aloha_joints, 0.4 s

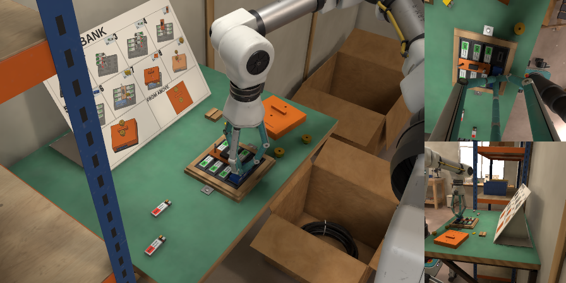R joints 122 56 -117 122 -81 78 84, 412 -188 892, 1 0 -100, -92 39 -1, 0, tips 0 -3 199, 5 4 199, -4 4 199. Torso joints 272. Camera 94 429 1582, 40 -63 -66, -85 -53 -1
[2.130, 0.986, -2.047, 2.125, -1.413, 1.367, 1.470, 0.00, 0.000, -0.003, 0.199, 0.005, 0.004, 0.199, -0.004, 0.004, 0.199, 0.272]

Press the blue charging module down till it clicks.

[2.148, 0.980, -2.069, 2.125, -1.405, 1.359, 1.468, 0.04, 0.000, 0.008, 0.195, -0.008, -0.005, 0.193, 0.010, -0.006, 0.193, 0.272]
